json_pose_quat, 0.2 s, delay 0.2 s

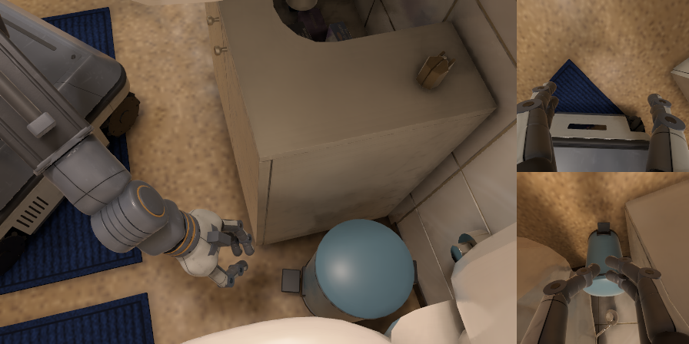R 25 -707 307, 24 -43 -87, 88 48 1, 7, tips 0 -12 146, 12 11 146, -12 11 146. L 482 -46 255, 0 0 -100, 0 -100 0, 126, tips 0 75 145, 12 -74 147, -12 -74 147. Camera -79 -795 976, 34 19 -92, 52 -85 1
{"right": {"position": [0.025, -0.707, 0.307], "rotation": [0.223, 0.492, 0.832, -0.129], "gripper": 0.007, "thumb": [0.000, -0.012, 0.146], "index": [0.012, 0.011, 0.146], "middle": [-0.012, 0.011, 0.146]}, "left": {"position": [0.482, -0.046, 0.255], "rotation": [0.001, -1.000, 0.000, 0.000], "gripper": 0.126, "thumb": [0.000, 0.075, 0.145], "index": [0.012, -0.074, 0.147], "middle": [-0.012, -0.074, 0.147]}}

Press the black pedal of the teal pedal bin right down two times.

{"right": {"position": [0.025, -0.706, 0.297], "rotation": [0.223, 0.491, 0.832, -0.129], "thumb": [0.000, -0.013, 0.145]}, "left": {"position": [0.482, -0.047, 0.245]}}
